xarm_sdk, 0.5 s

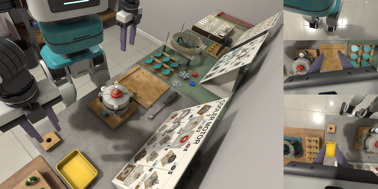R 521 -287 200, 0 0 -100, -13 99 0, 39. L 278 165 200, 0 0 -100, -33 94 0, 60. Base. Camera 815 -254 654, -43 48 -76, 62 77 13
right.set_servo_cartesian([521.5, -287.0, 200.2, 179.9, 0.1, -172.5])
right.set_gripper_position(262)
left.set_servo_cartesian([278.4, 165.0, 200.3, -179.9, 0.0, -160.5])
left.set_gripper_position(400)
base.move(0.0, 0.0, 0.0)

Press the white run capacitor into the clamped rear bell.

finish()
